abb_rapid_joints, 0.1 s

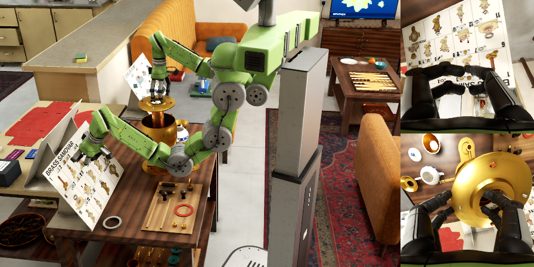R joints -14 18 88 12 113 162 21, 578 -60 344, -2 8 -100, -23 97 8, 54, tips 18 -34 146, 18 35 147, -18 35 146, -18 -34 146. L joints 30 13 27 91 60 -127 -66, 607 419 252, 52 2 -85, -4 100 0, 0, tips 0 0 147, 18 -11 108, -18 -11 109, -18 11 109. Torso joints 741. Base. Camera -454 1331 1111, 45 -75 -49, -86 -50 -2
T_ROB_R: MoveAbsJ [-13.8,18.1,88.2,12.3,113.0,161.5,20.6], vmax, fine, tool0;
T_ROB_R: g_MoveTo 53.6;
T_ROB_R: Set_thumb [18.4,-34.4,146.0];
T_ROB_R: Set_index [18.4,35.2,146.6];
T_ROB_R: Set_middle [-18.4,35.1,146.3];
T_ROB_R: Set_ring [-18.4,-34.2,145.9];
T_ROB_L: MoveAbsJ [30.1,13.3,27.4,90.7,59.8,-126.9,-65.7], vmax, fine, tool0;
T_ROB_L: g_MoveTo 0.0;
T_ROB_L: Set_thumb [0.0,-0.1,146.8];
T_ROB_L: Set_index [18.4,-11.2,108.1];
T_ROB_L: Set_middle [-18.4,-11.0,108.6];
T_ROB_L: Set_ring [-18.4,11.3,108.5];
Set_torso [741.0];
Set_base [0.0,0.0,0.0];

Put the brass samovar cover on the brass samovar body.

T_ROB_R: MoveAbsJ [-13.5,17.8,87.5,13.2,113.7,161.3,20.5], vmax, fine, tool0;
T_ROB_R: g_MoveTo 39.0;
T_ROB_R: Set_thumb [17.9,2.7,132.9];
T_ROB_R: Set_index [20.4,-14.7,122.6];
T_ROB_R: Set_middle [-16.4,-14.9,122.3];
T_ROB_R: Set_ring [-16.4,15.8,122.9];
T_ROB_L: MoveAbsJ [30.2,12.6,27.6,91.4,60.9,-127.0,-66.3], vmax, fine, tool0;
T_ROB_L: Set_thumb [0.5,-0.5,146.1];
T_ROB_L: Set_index [18.4,-11.3,108.2];
T_ROB_L: Set_middle [-18.4,-10.6,108.9];
T_ROB_L: Set_ring [-18.4,11.0,108.5];
Set_base [0.0,0.1,0.0];
